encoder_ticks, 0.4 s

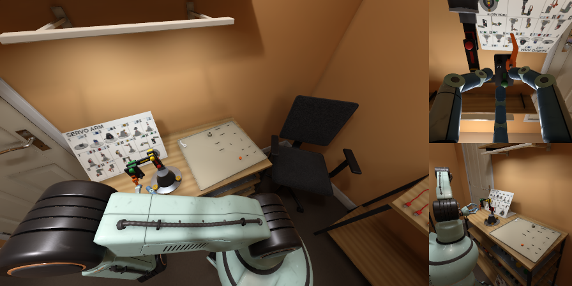R joints -51 53 130 -105 98 123, 412 165 983, 91 -40 3, 34 82 46, 30, tips 0 -22 147, 20 12 147, -20 12 147. Torso joints 302. Base. Head -48 48. Camera 23 152 1553, 45 -50 -74, -74 -67 0
1468,2655,3523,857,3165,3446,30,0,-22,147,20,12,147,-20,12,147,302,0,0,2048,1501,2595

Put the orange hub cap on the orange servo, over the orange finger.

1484,2644,3638,910,3169,3558,30,0,-22,147,20,12,147,-21,12,147,302,0,0,2048,1501,2595
